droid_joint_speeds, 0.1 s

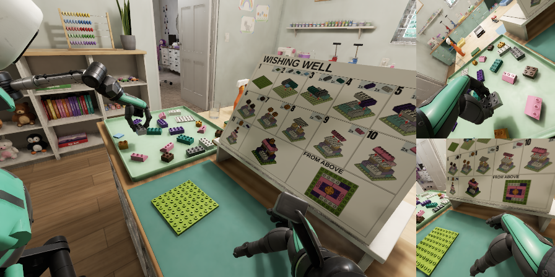R joints 91 108 -84 125 -51 32 -172, 463 -292 64, 0 70 -72, 100 0 0, 96, tips 15 -12 123, 21 106 124, 4 106 125, -13 107 122, -28 104 102. L joints 78 82 -50 134 67 -73 46, 492 246 84, 0 0 -100, -99 13 0, 20, tips 15 -27 125, 24 -61 125, 6 -63 125, -10 -43 56, -22 -42 51. Torso joints 106. Camera 222 -382 393, 63 62 -48, 72 -70 4

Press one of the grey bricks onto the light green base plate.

[0.00, 0.00, 0.00, 0.00, 0.00, 0.00, 0.00, 0.00, 0.000, 0.000, 0.000, 0.000, 0.000, 0.000, 0.000, 0.000, 0.000, 0.000, 0.000, 0.000, 0.000, 0.000, 0.000, 0.02, -0.33, 0.01, 0.01, 0.14, 0.00, -0.45, 0.95, 0.000, 0.000, 0.000, 0.000, 0.000, 0.000, 0.000, 0.000, 0.000, 0.000, 0.000, 0.000, 0.000, 0.000, 0.000, 0.000]
